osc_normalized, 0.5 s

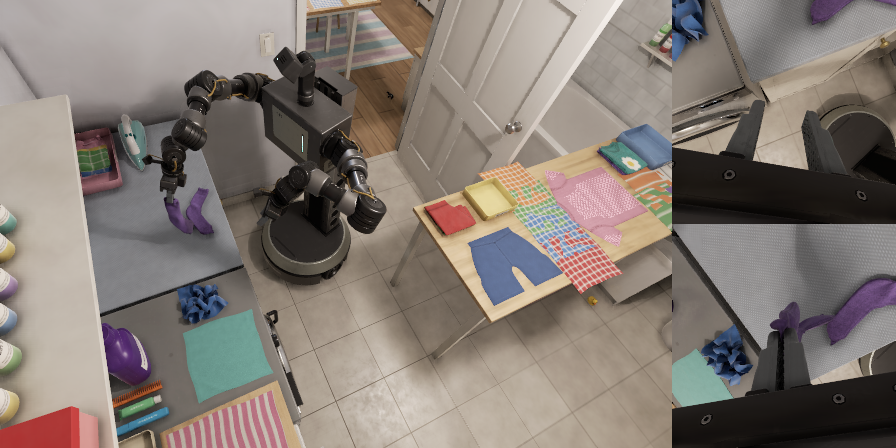R 671 -29 1120, 32 -2 -95, -68 -70 -21, 3. L 466 220 1070, 35 -35 -87, -80 -59 -9, 38. Base. Camera 924 897 2238, -45 -34 -83, -70 71 9

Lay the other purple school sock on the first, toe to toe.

[-0.046, 0.027, -0.001, 0.081, 0.018, -0.333, 0.93, 0.000, 0.000, 0.000, 0.000, 0.000, 0.000, 0.31, 0.000, 0.000, 0.000]
